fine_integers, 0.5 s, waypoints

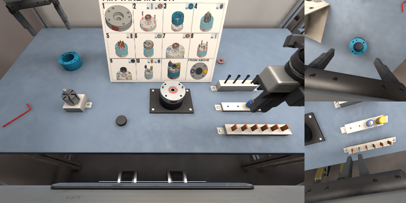R 286 -276 136, 0 -1 -100, 0 -100 1, 17. L 582 356 177, 1 -7 -100, -22 97 -7, 110. Base. Head 0 57. Camera 110 0 437, 54 0 -84, 0 -100 0
28611,-27635,13628,31343,34,-36,1667,58160,35649,17682,-3424,31139,-1072,11000,0,0,0,3,9996

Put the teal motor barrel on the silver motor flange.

28608,-27625,13629,31342,35,-37,1667,59917,33951,14815,-3860,30094,-6116,11000,11,10,3,-3,9982
